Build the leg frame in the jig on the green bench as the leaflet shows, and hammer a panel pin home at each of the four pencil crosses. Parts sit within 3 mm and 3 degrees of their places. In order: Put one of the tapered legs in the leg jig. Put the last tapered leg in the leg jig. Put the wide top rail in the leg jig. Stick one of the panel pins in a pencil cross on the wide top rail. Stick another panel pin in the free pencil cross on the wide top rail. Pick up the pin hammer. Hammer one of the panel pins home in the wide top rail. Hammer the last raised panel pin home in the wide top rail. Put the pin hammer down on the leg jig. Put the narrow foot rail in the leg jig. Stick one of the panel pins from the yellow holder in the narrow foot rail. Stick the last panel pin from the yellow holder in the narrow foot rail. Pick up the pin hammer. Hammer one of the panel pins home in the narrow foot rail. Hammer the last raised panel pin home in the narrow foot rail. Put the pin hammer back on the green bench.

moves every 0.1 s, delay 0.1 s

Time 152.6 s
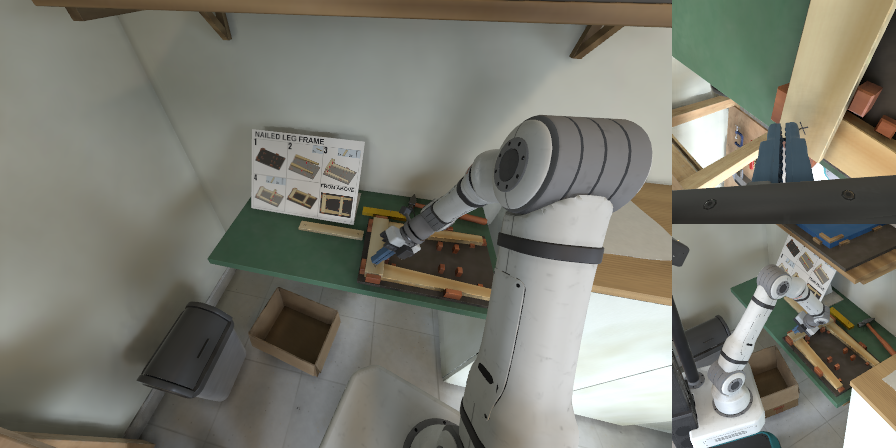C547 R530658354438578493577562513003e560537302 E529547

hold
hold
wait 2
R499508499
hold
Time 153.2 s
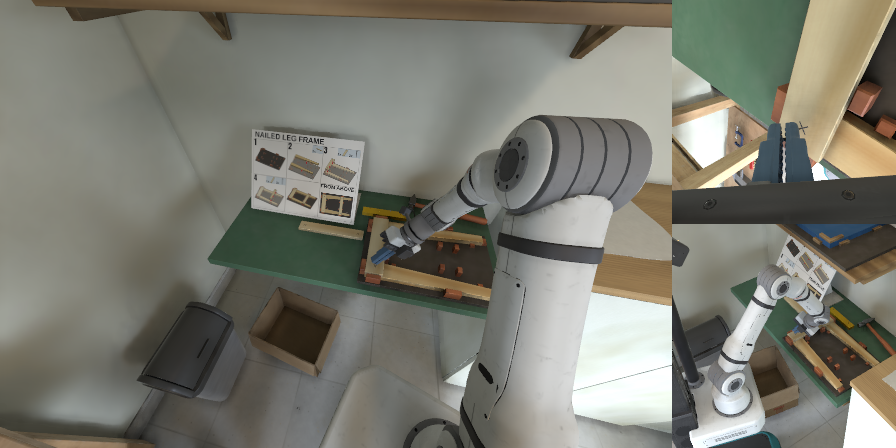C547 R530658354438578492577562513003e560537302 E529547

R500508499
hold
R498508500
hold
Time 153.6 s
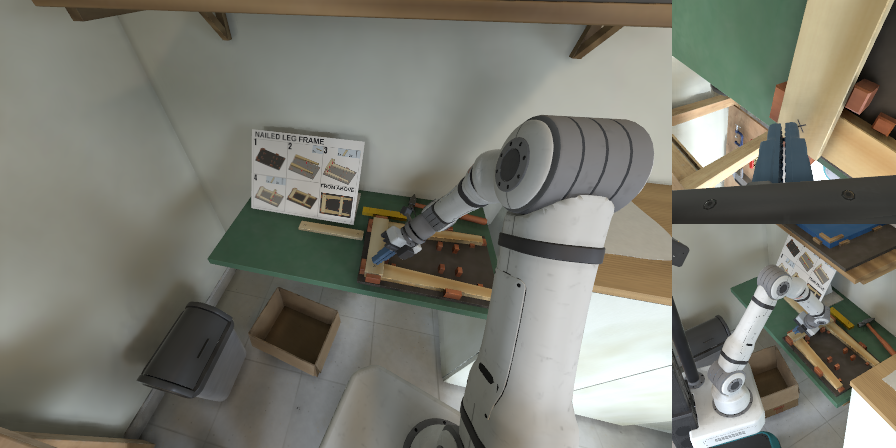C547 R531658354438578492577562513002e560537302 E529547

hold
hold
hold
R498508501
hold
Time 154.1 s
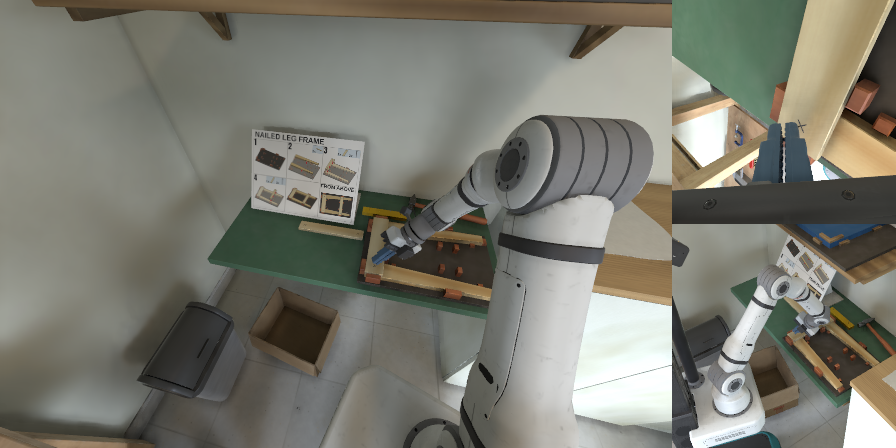C547 R531658354438578492577562513002e560537302 E529547

hold
hold
hold
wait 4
R498508502
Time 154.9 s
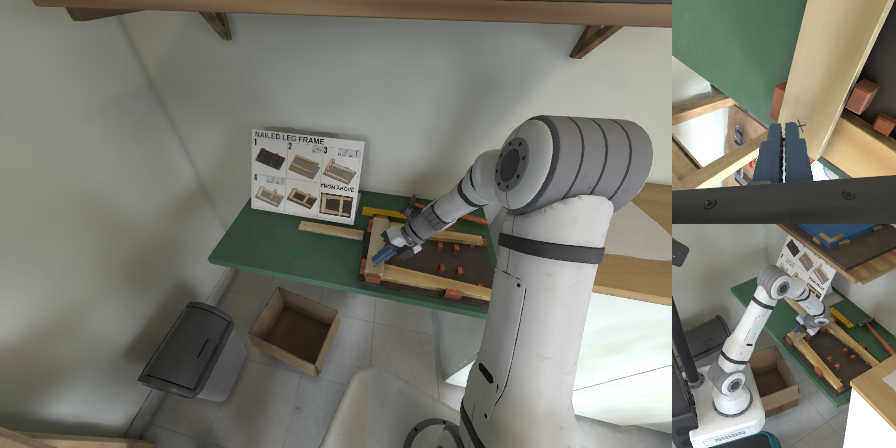C547 R531658354438578492577562513002e560538302 E529547

R498508503
hold
hold
hold
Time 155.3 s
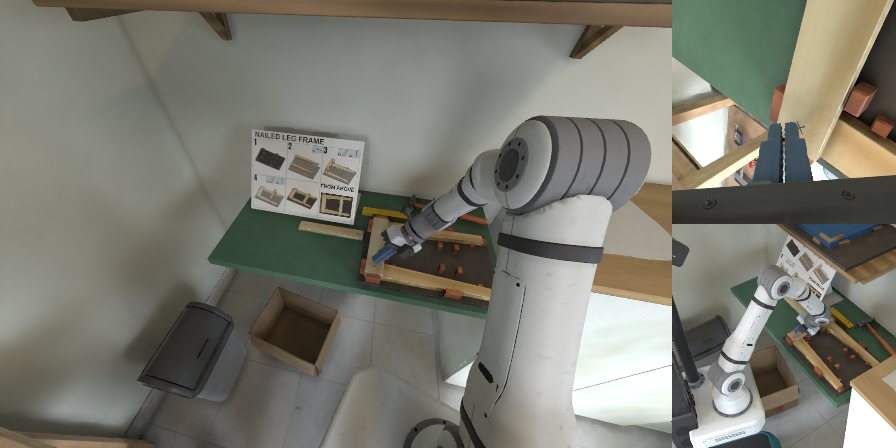C547 R531658354438578492577562513002e560538302 E529547

hold
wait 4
R496508501
hold
hold
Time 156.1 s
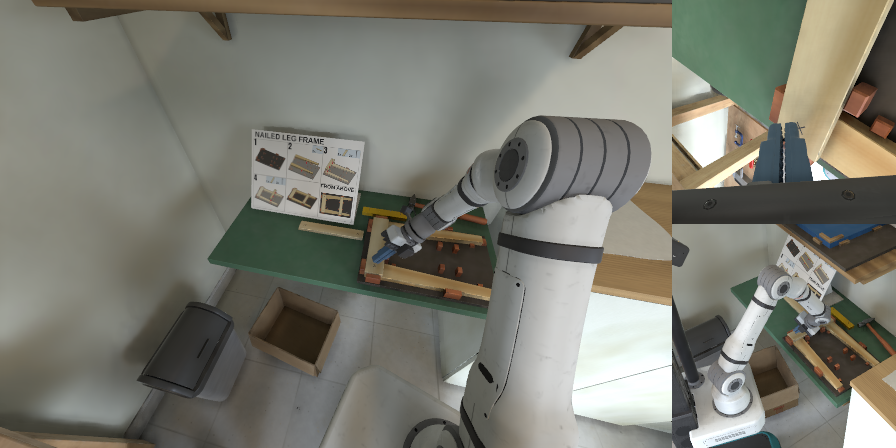C547 R531658355438578492577562513002e560538302 E529547

hold
hold
hold
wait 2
R497509500
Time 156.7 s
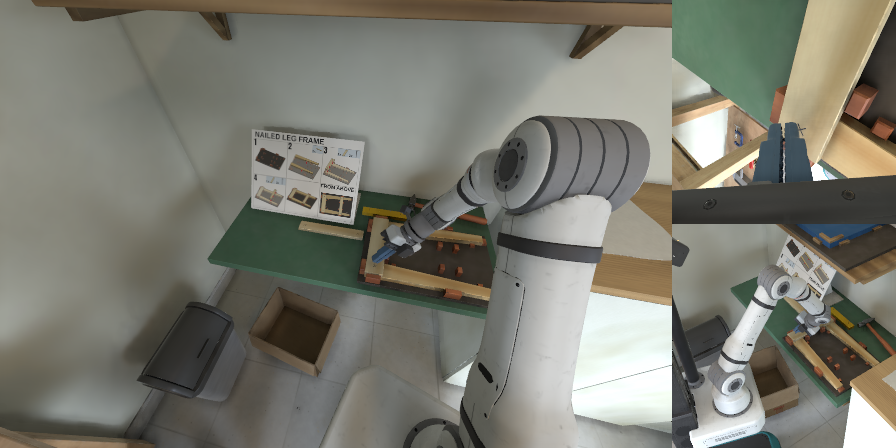C547 R531658355438578492577562513002e560538302 E529547

R496510500
R497511500
R497512499
R497512499
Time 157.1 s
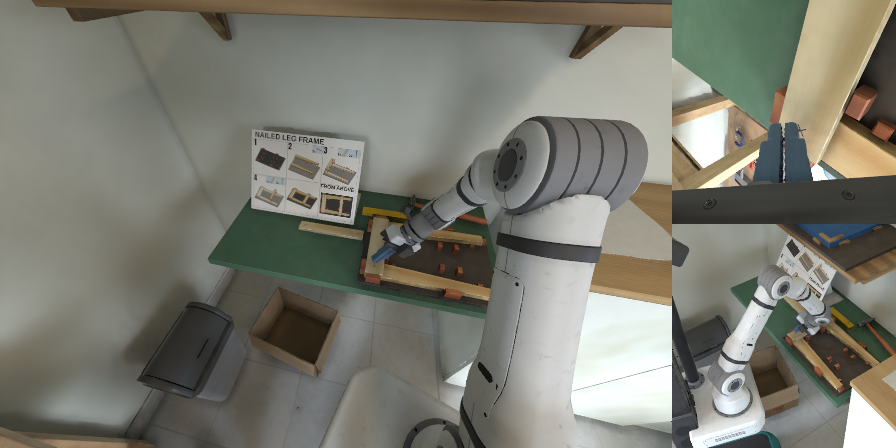C547 R531658355438578492577563513002e560538303 E529547

R497512499500500499500
hold
hold
hold
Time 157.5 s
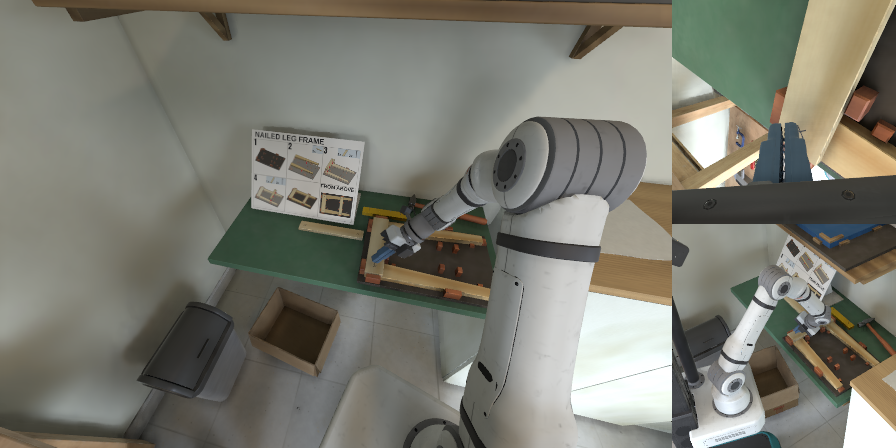C547 R531658355437578492577563513002e560538303 E529547

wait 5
R498510499
R498509499
hold
hold
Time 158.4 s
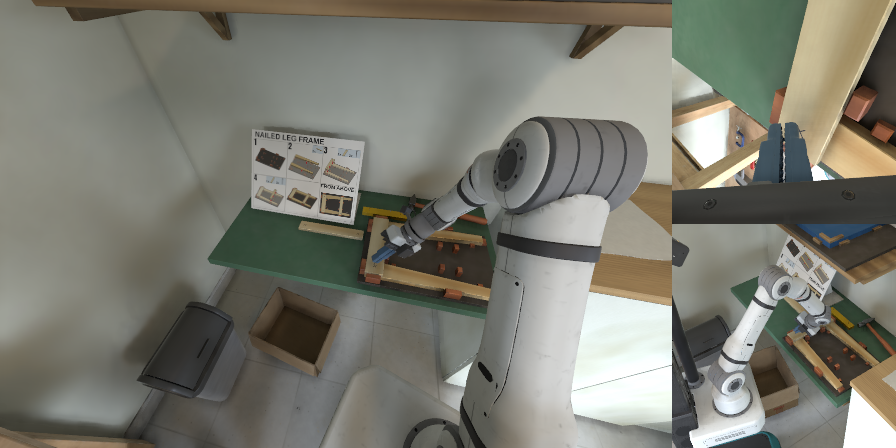C547 R531658355438578492577563513002e560538303 E529547

hold
hold
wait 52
R498507500501500492500
R498506500502500485500
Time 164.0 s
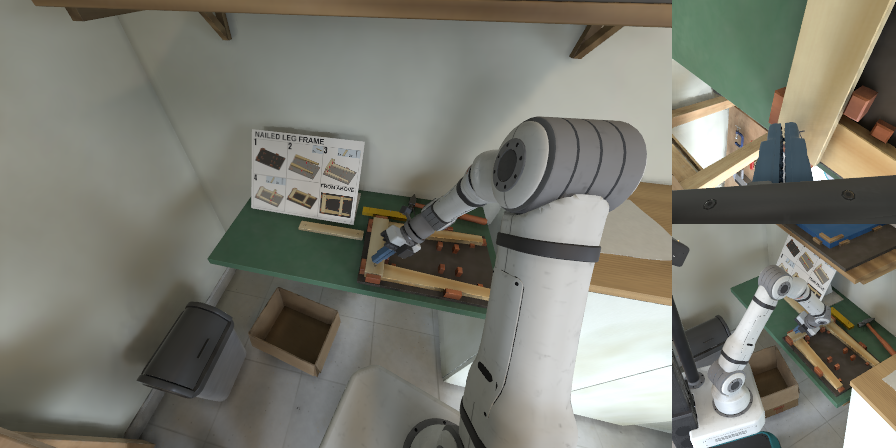C547 R531658355440580493579560513002e559538302 E529547

R497506500503500481500
R498506500503500481500
R499506500503500481500
R499505500503500482500
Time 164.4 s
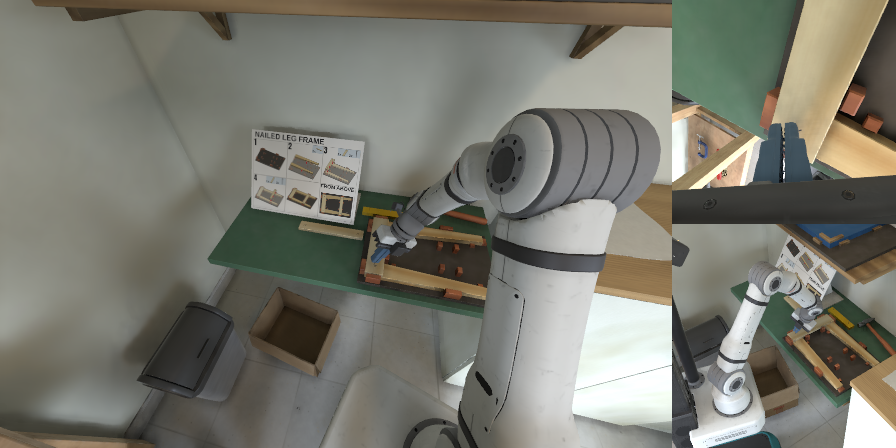C547 R531659355460591496590541515002e554534297 E529547

R500504500503500482500
R500503500503500483500
R501502500503500483500
R501501500503500485500
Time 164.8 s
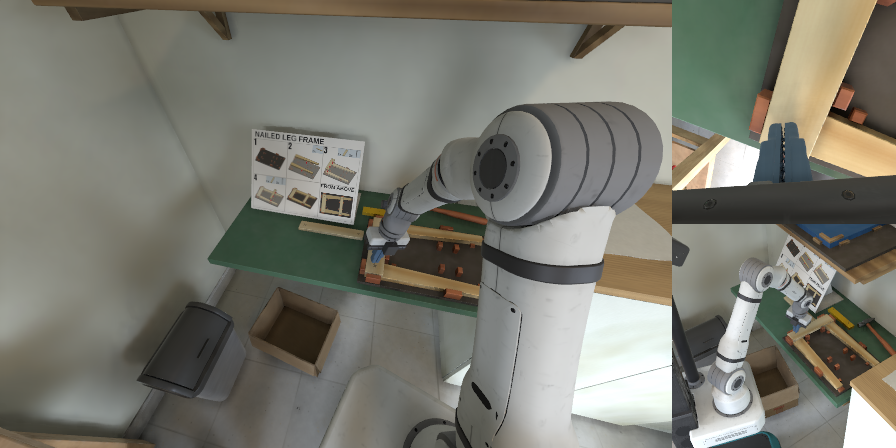C547 R532659355483599500597517516001e548531293 E529547

R501500501502500488500
R501500501501500491500
R501500501501500495500
R500500500501500498514
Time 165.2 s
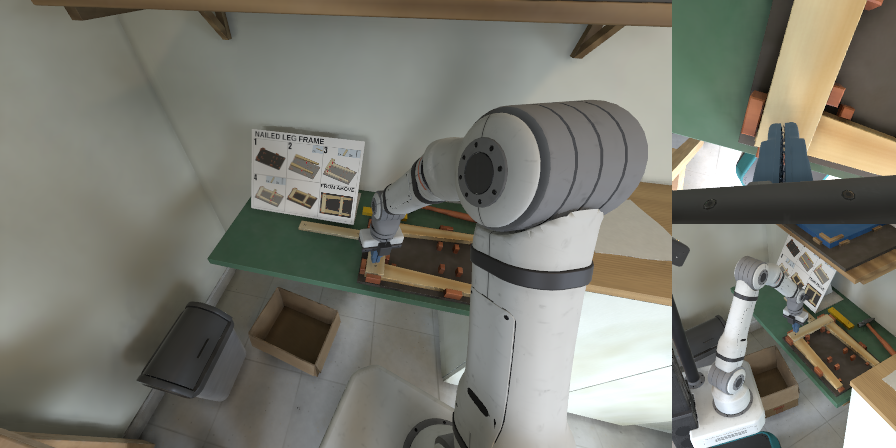C547 R532659355498600502599501516002e544530291 E529547

R500500500501500500512
hold
R500500500
R500499500
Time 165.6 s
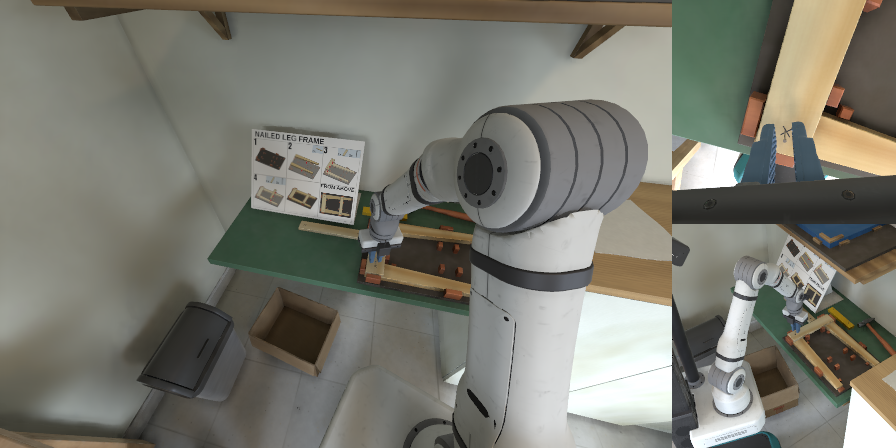C547 R532659355499600503599501516014e543530291 E529547

R500495500
R500490500
R500483501
R500479501
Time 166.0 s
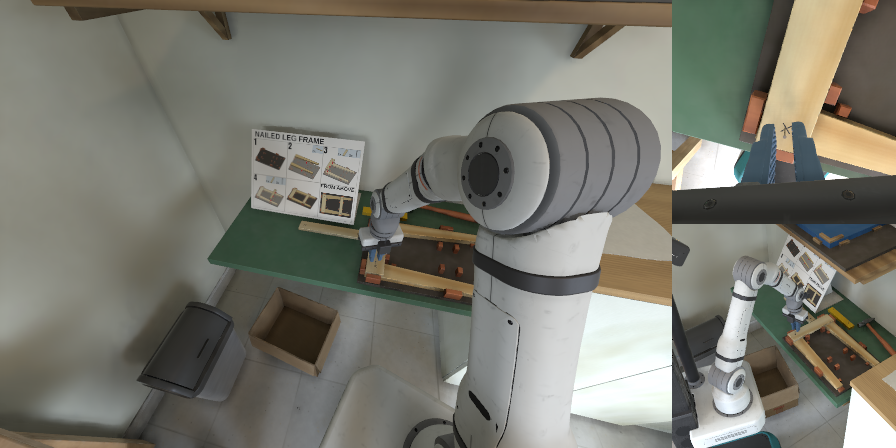C547 R532655355499600503599501516014e543529288 E529547

R500481501
R500486500
R500493500
hold
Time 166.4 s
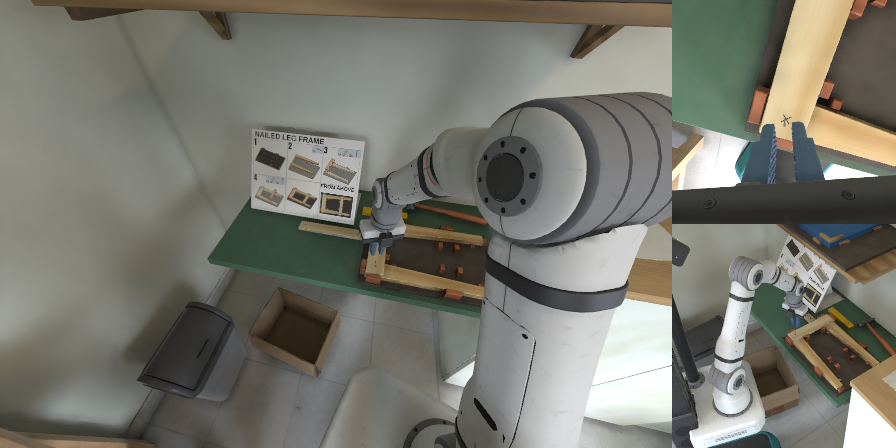C547 R532649355499600503599501516014e544527285 E529547

hold
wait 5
R500492500
R500483502500499500504
R503477514500498500500
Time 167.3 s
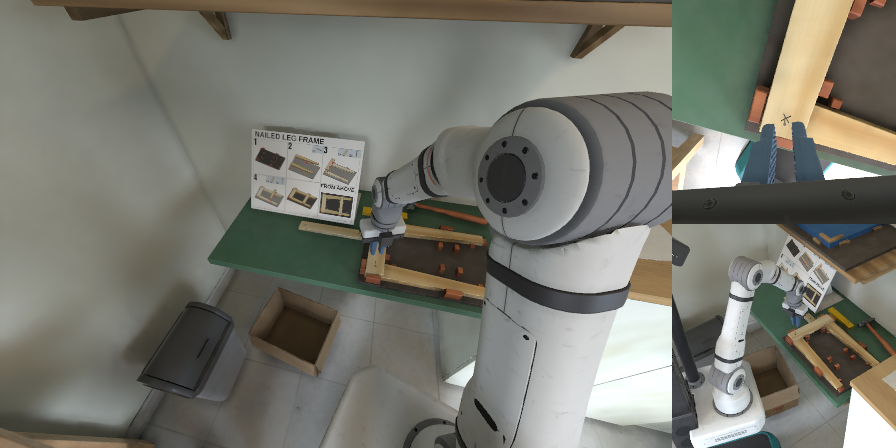C547 R532648355499600503599501516014e544526284 E529547

R506479528500496500500
R509490539501491501497
R509499544502485501500
R509505543502481501500
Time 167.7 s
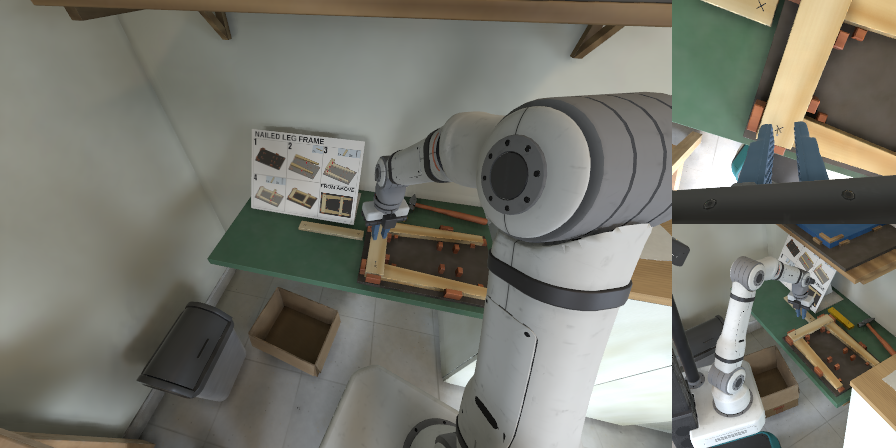C547 R534640365498600503597501523018e545528287 E529547

R507508541503480501500
R506510540503480502500
R506510540503480502500
R507510540503481502500
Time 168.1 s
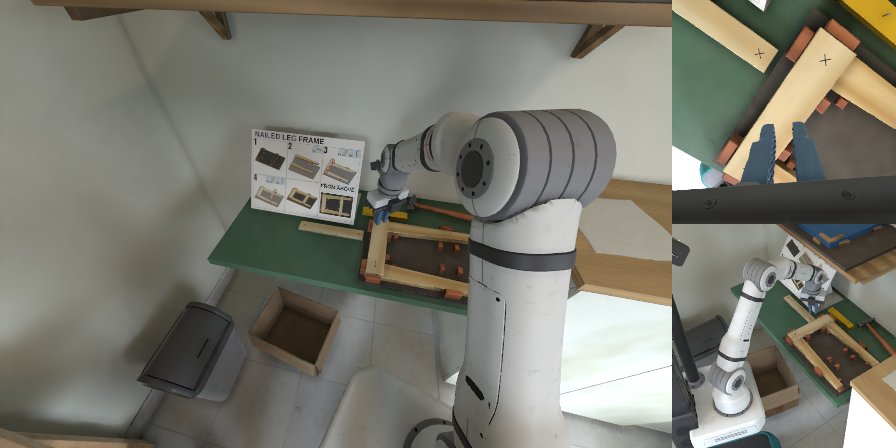C547 R538644385494600505586502552015e547538302 E529547

R507511539503481502500
R507510539503480502500
R506511540503480501500
R503514543503483501500
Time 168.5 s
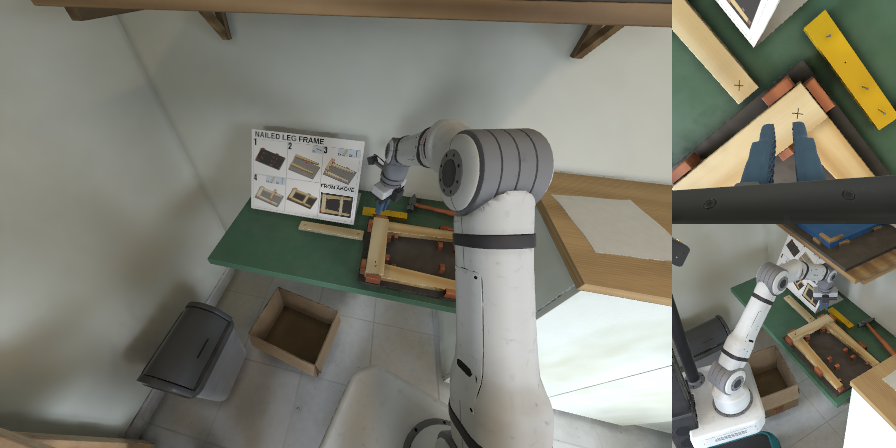C547 R540648399490599506570502571015e549546311 E529547

R498518544503486501500
R492520540502491501500
R487518533
R485513523
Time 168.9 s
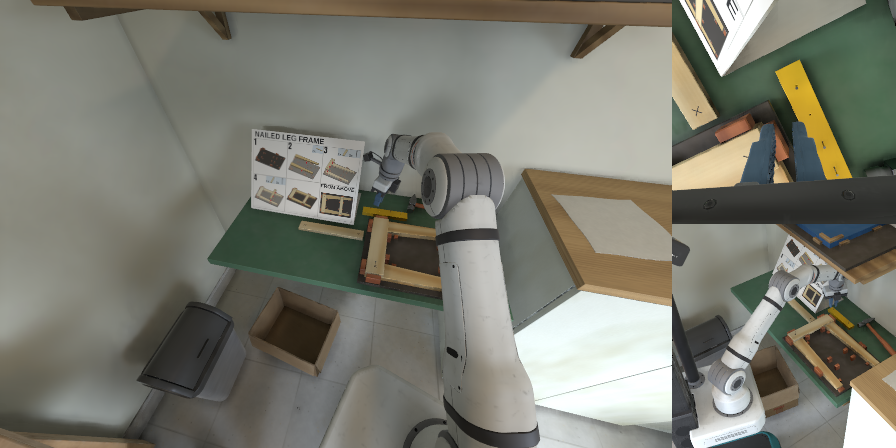C547 R539655417487599507554501584015e549566326 E529547

R487510516
R493505508
R497502503
hold
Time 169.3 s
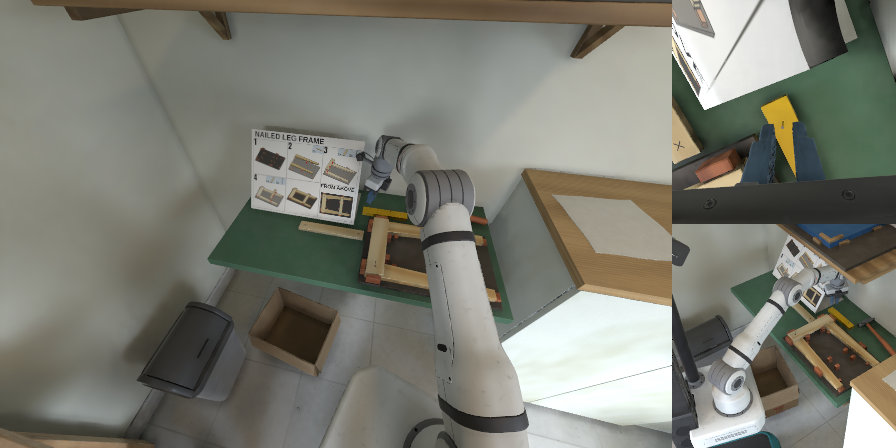C547 R535659423488599507554501584015e547573329 E529547

hold
R499507498
R499513497
R499516498
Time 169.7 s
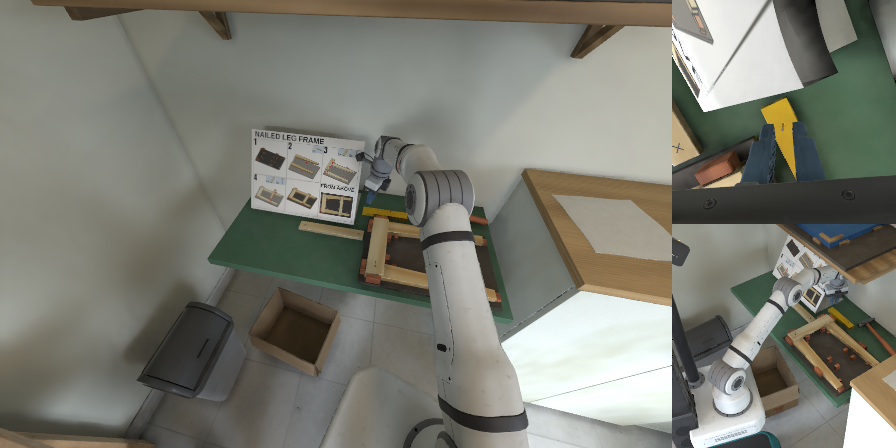C547 R535661423487599508554500584015e547573330 E529547

R499514500
R499510500
R500506500
R500503499
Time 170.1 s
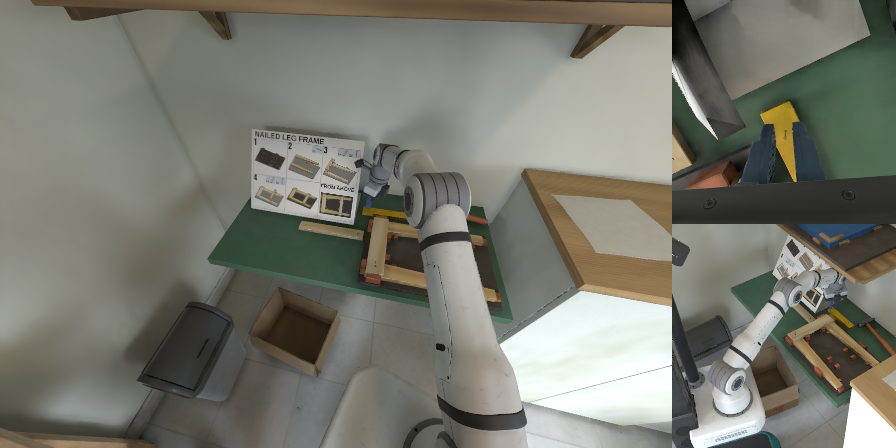C547 R534666423487599508554500584015e547575330 E529547

R500502499
hold
hold
R500501500
R500501500500500500485
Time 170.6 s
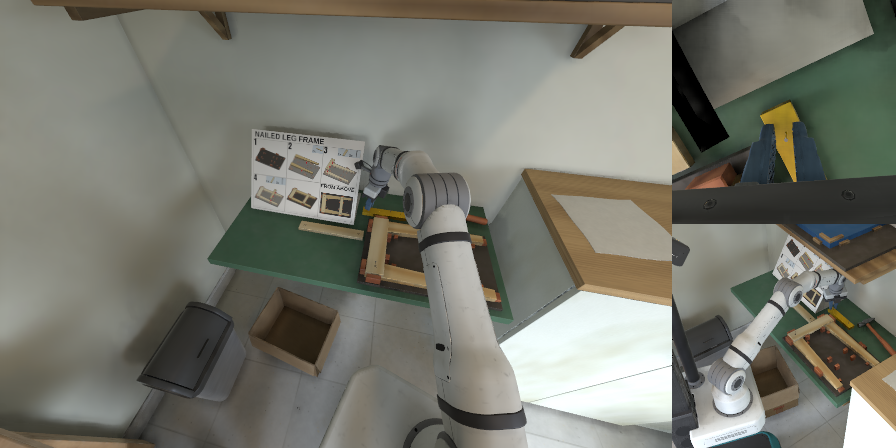C547 R534667423487599508554500584015e547575331 E529547

R500501500
hold
hold
hold
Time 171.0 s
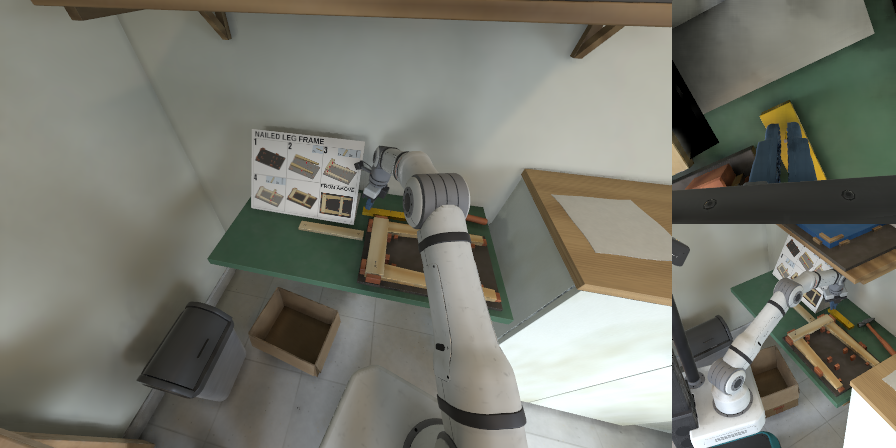C547 R534667423487599508554500584002e547575331 E529547

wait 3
R500498500
R500496500
R500494500
R500493500
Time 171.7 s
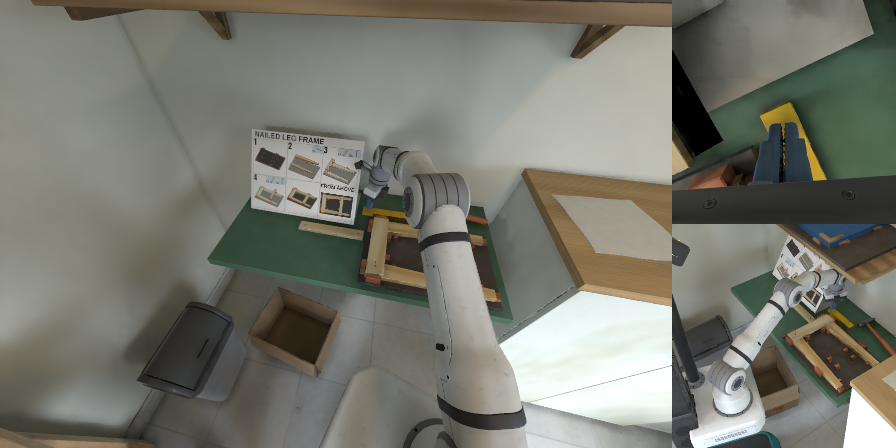C547 R534666423487599508554500584002e547575330 E529547

R500490500
R500486500
R499479500
R499474498
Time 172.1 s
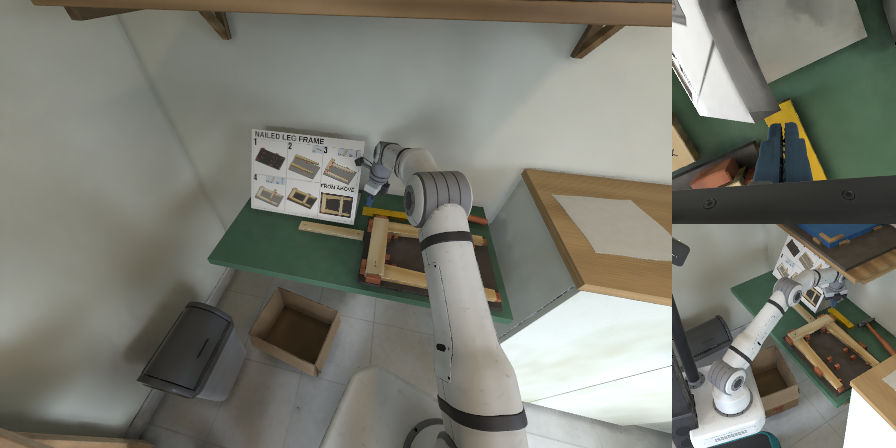C547 R534663423487599508554500584002e547573330 E529547

R503472489500502500500
R507475481499506500500
R508483481499512500500
R506493486499516500500
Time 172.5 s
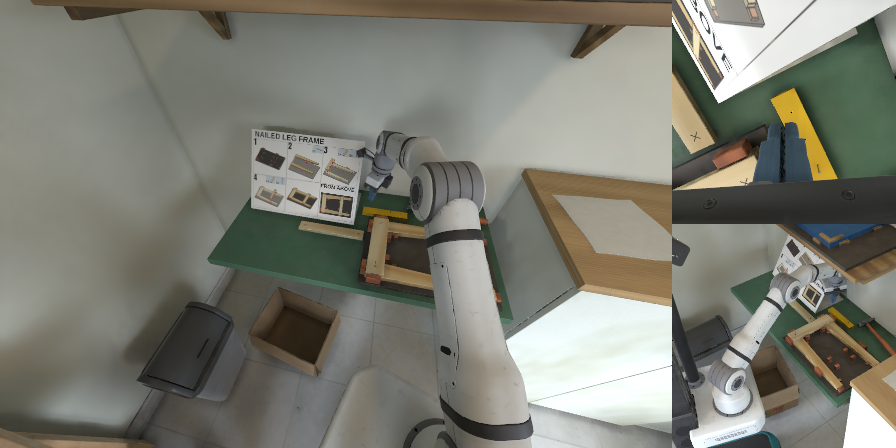C547 R536651418488599508559501581002e548562324 E529547

R504499489499518499500
R504499490499518499500
R503498490499519499500
R504500490499519500500
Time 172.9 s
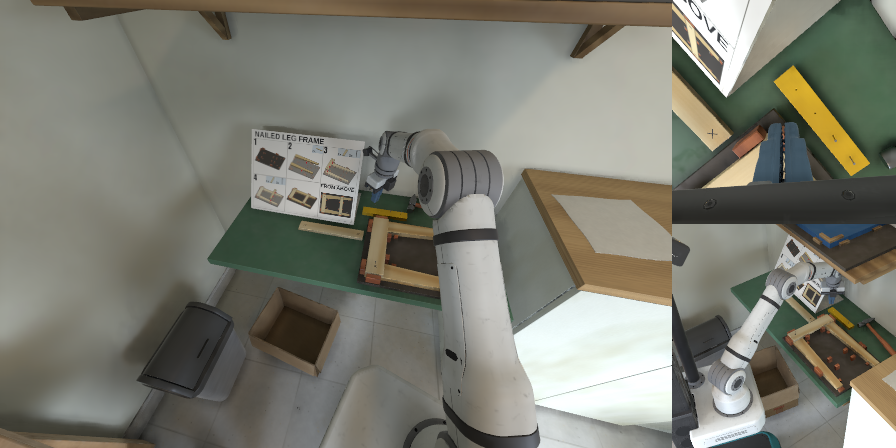C547 R538650414491599510575501566002e548558321 E529547

R504499490499519500500
R504499490499518500500
R503499490499518499500
R504501490499518499500
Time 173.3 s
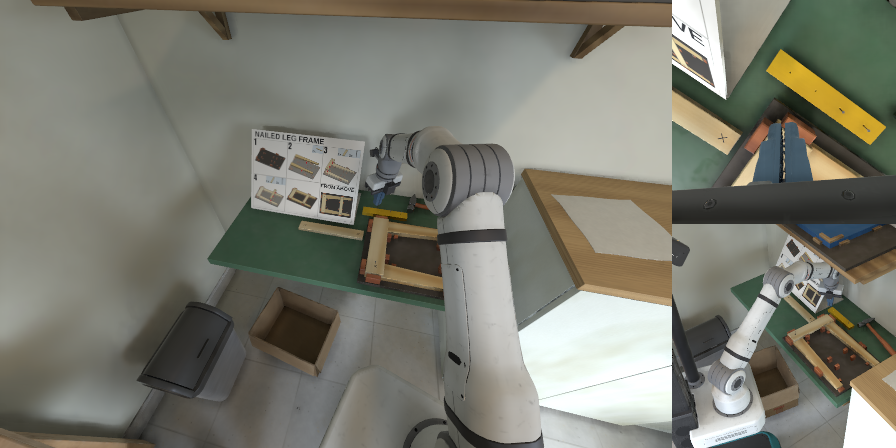C547 R539650410493599511590501543002e548554318 E529547

R504501490499519499500
R505501490499518499500
R505503487499516500500
R505507485500513500500
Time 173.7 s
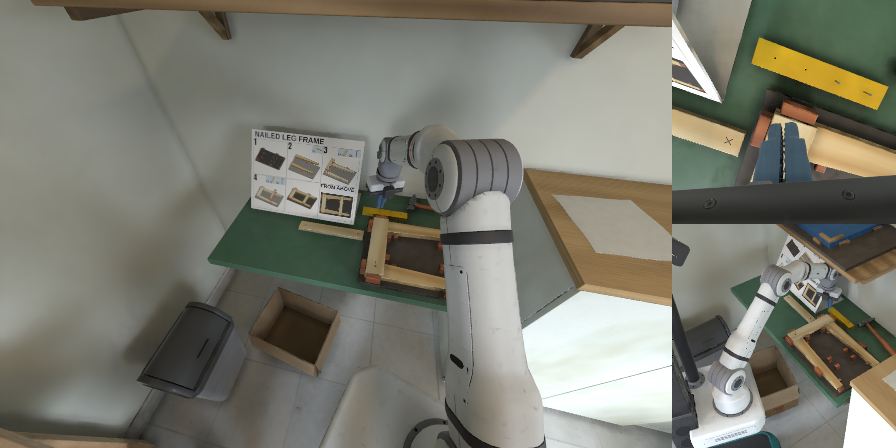C547 R541650405498599510599500516002e547550315 E529547

R504511488500508500500
R502514494
R501511498
hold
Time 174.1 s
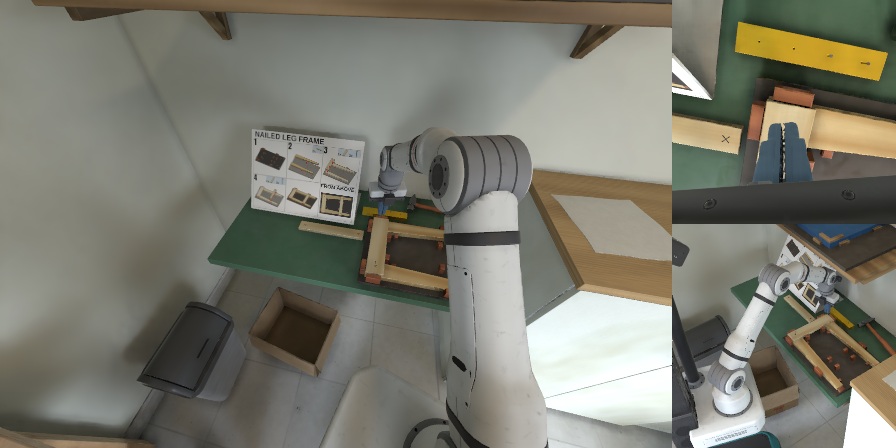C547 R543655401499599510600501506002e548549314 E529547

hold
hold
R500504497
R499507494
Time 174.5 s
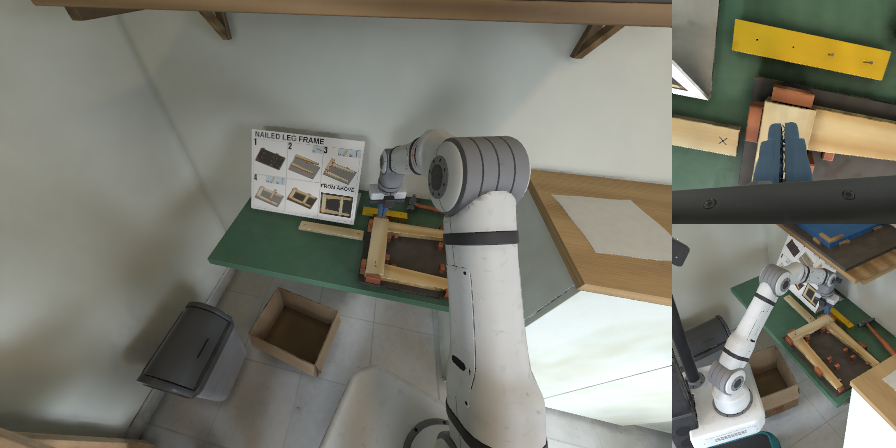C547 R543656401499599510600501506002e548549314 E529547

R499507495
R499505499
R500504500
R500503500
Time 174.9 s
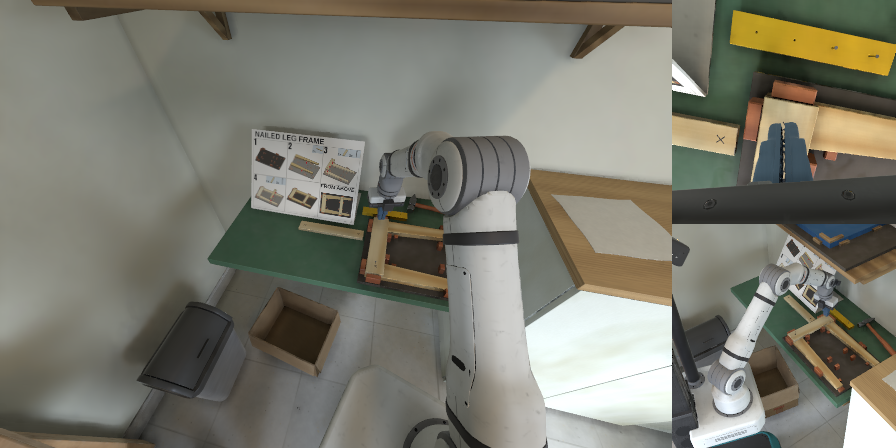C547 R542658400499599510600501506002e547549314 E529547

hold
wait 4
R501503499
R501504499499501501500
R500505499499501506500
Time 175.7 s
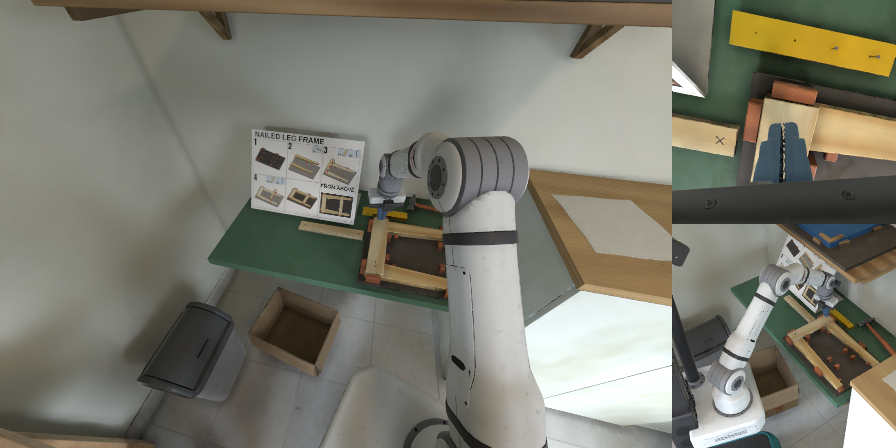C547 R542658400499599511600501506002e548549314 E529547

R498505499499500513500
R497505500499500517500
R496506500498500517500
R496506500498500515500
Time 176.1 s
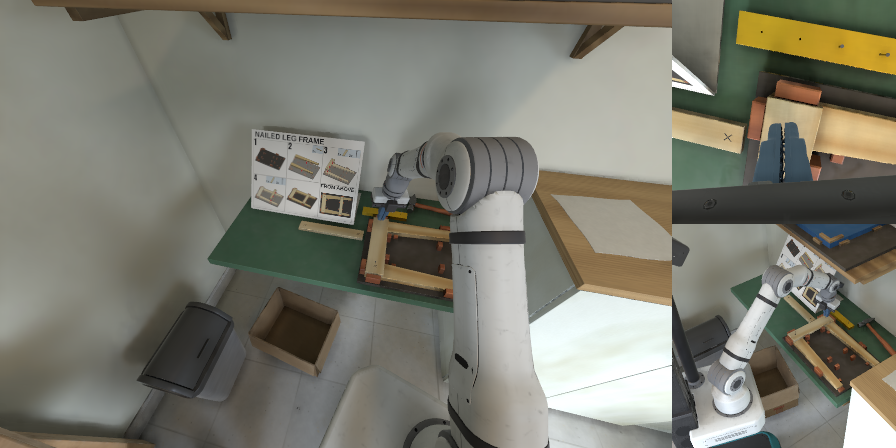C547 R542658400485598510599515505002e551550315 E529547

R496506500499500512500
R497506500500500507500
hold
hold
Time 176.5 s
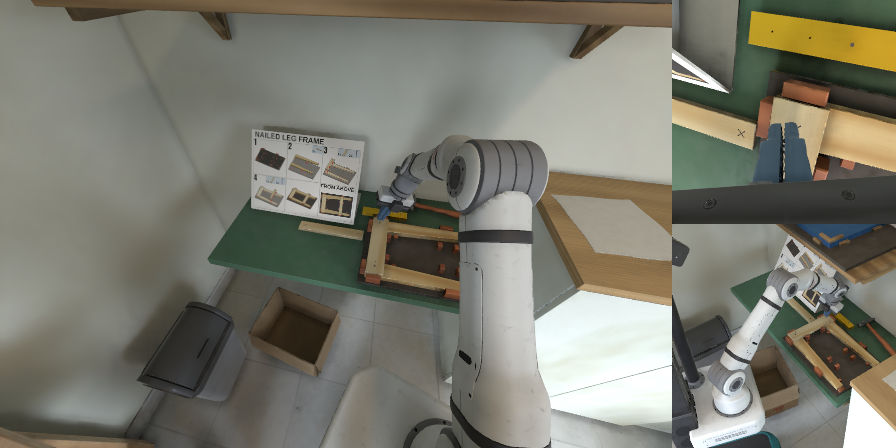C547 R541658400469595509595530505002e555551316 E529547

hold
hold
R497507500499500506500
R497508500499500511500
R498508499499499513500
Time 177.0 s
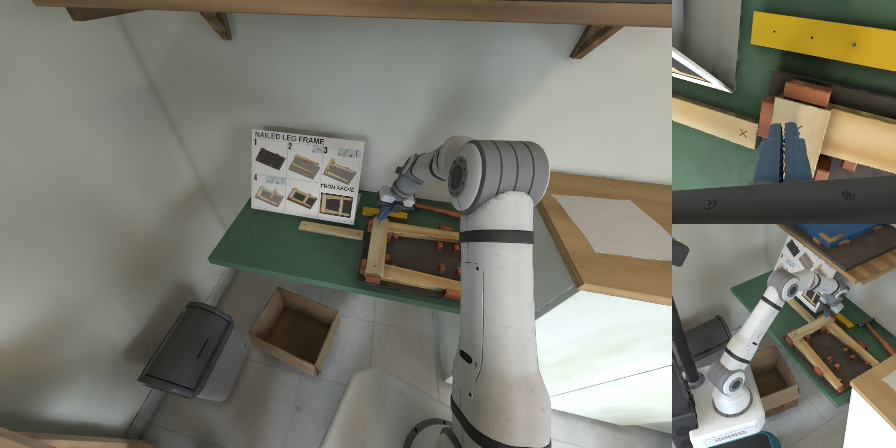C547 R541658400465593509594534505002e556552317 E529547

R497508499499499513500
R496508499499500513500
R496508498498500513500
R496508498498500513500
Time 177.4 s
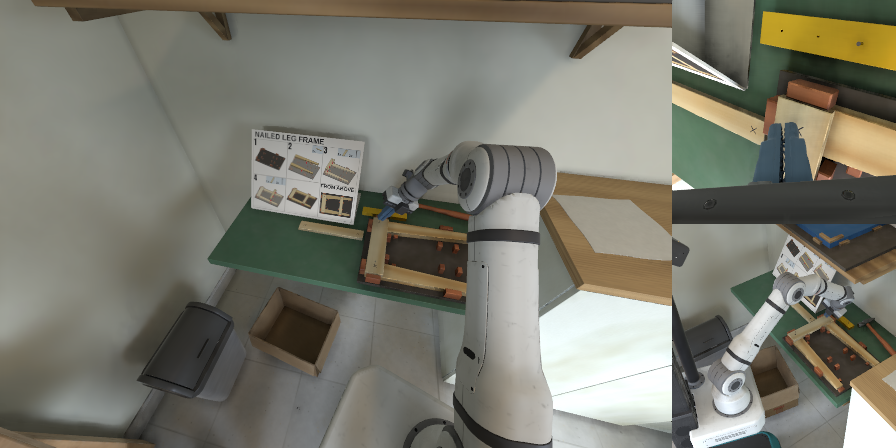C547 R541659400449586508586550505002e561554318 E529547

R496508499499500512500
R497506500500500508500
hold
hold
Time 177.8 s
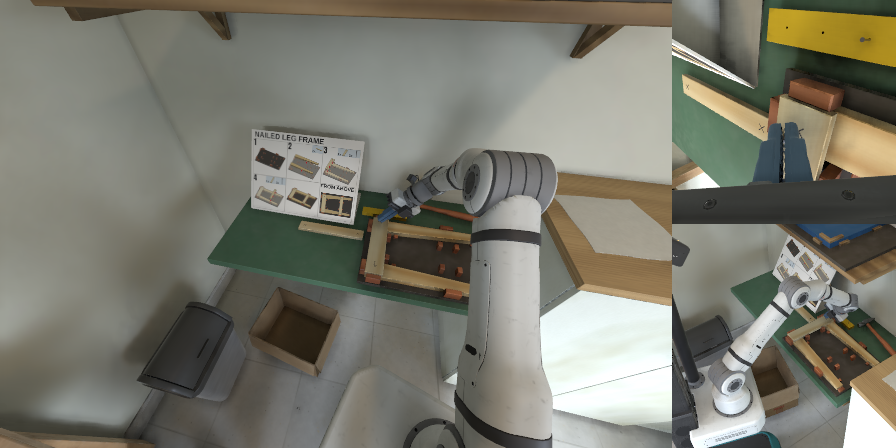C547 R540660400438578507579562505002e565558320 E529547

hold
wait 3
R499501500
R499497499499500500500
R499491499
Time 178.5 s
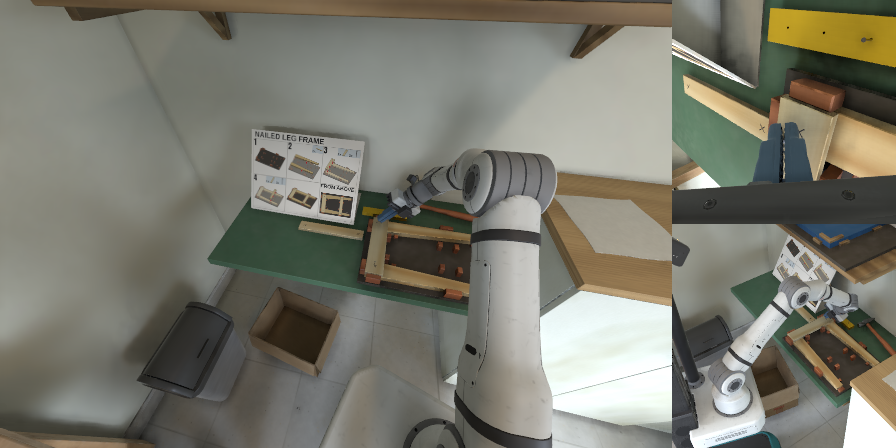C547 R540659399438578507578562504002e565558320 E529547

R500484501500500499500
R501481506499502494500
R502481512497504488500
R504487517496505484500
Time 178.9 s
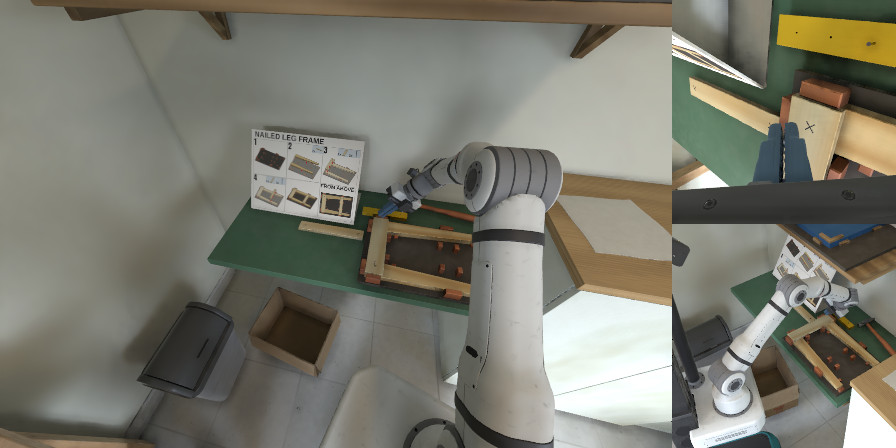C547 R541653402445583507583555501002e563555318 E529547

R505494521496506482500
R505499522496507481500
R504501522496507481500
R505502521496507481500
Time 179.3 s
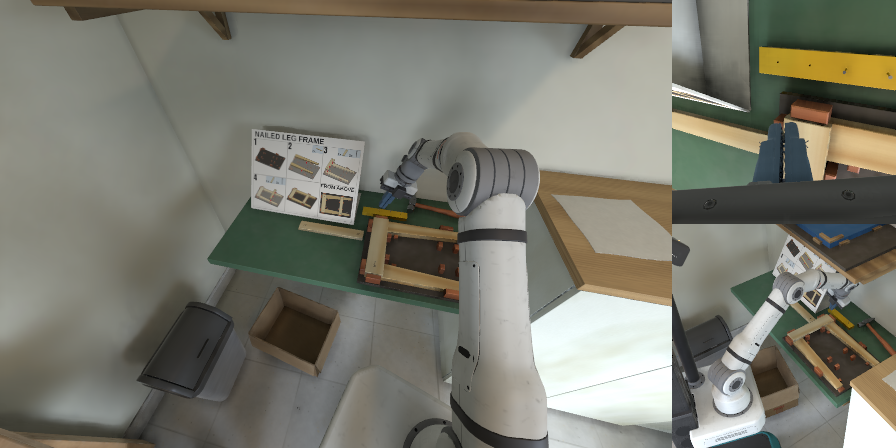C547 R543651409465594506593535491002e558556320 E529547

R505504521496507481500
R505508522496507481500
R505513521496506482500
R504521517497504488500
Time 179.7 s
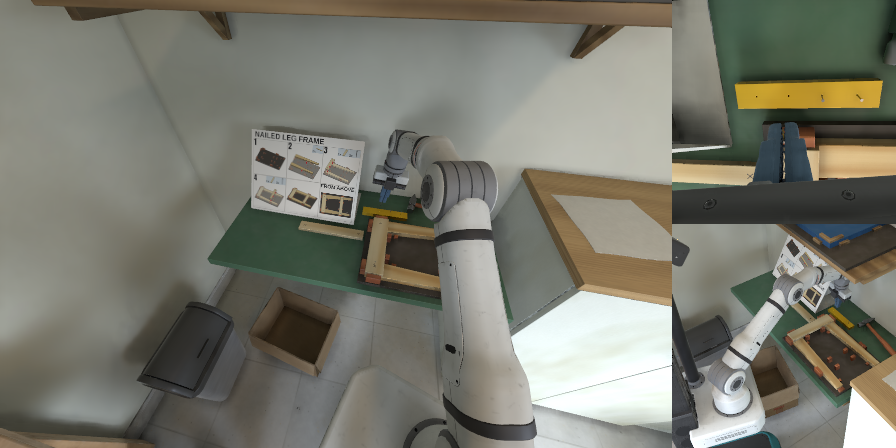C547 R546654419494600501598506480002e550570328 E529547

R503526511499502494500
R501524504
R500516501
R499508500
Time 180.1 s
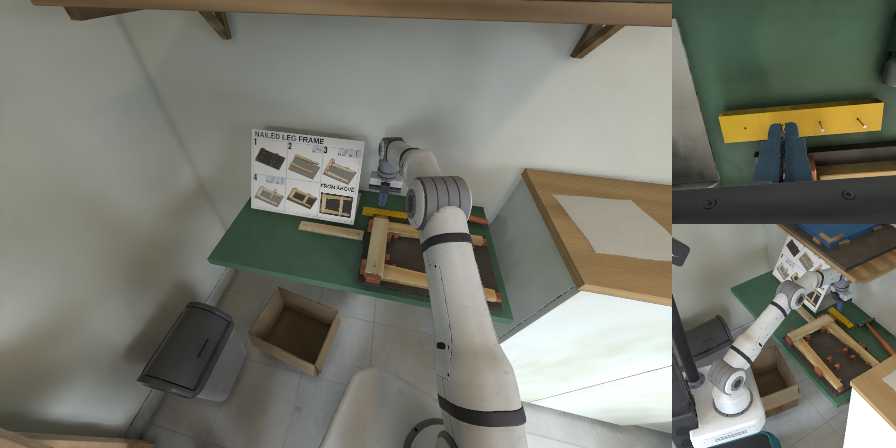C547 R546663422500600500598500478002e549577332 E529547

R500503499
hold
hold
hold
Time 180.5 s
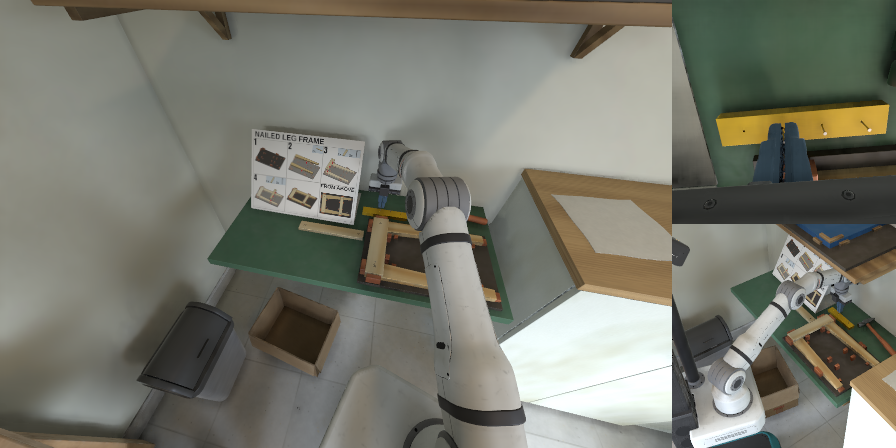C547 R546664422500600500598500478002e549578332 E529547

hold
R499501501499500497500
R499501502499500495500
R499502501499500496500
R499502500500500498500
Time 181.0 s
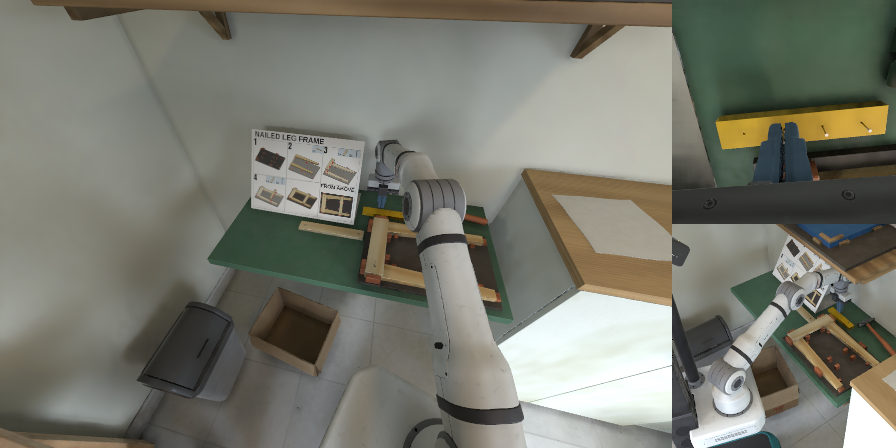C547 R546665422504600499597496478002e548580333 E529547

hold
R499501500
hold
hold
hold
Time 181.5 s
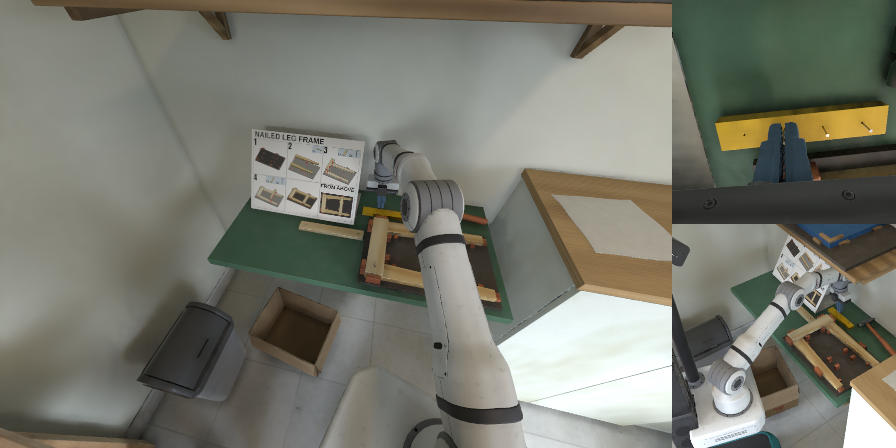C547 R546665422505600499597495478002e547580333 E529547

R501501499
R501502499
R500504499
hold
R500505500
hold
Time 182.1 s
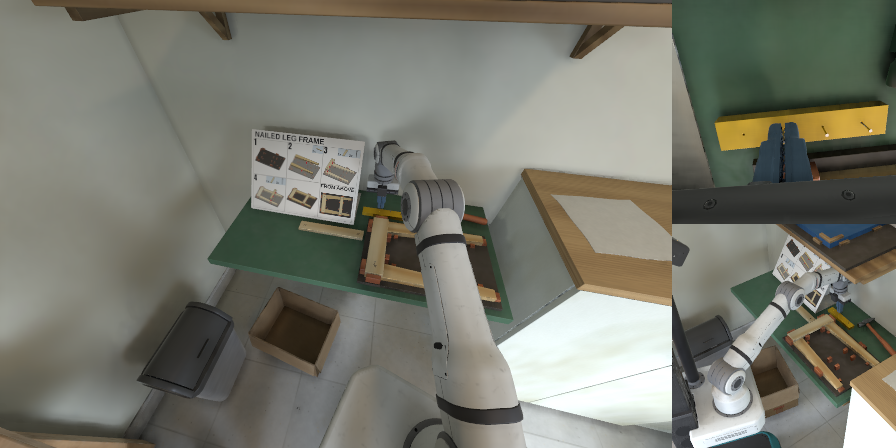C547 R546665422505600499597495478002e547580333 E529547

hold
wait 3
R500502500
R500500500
R500500499
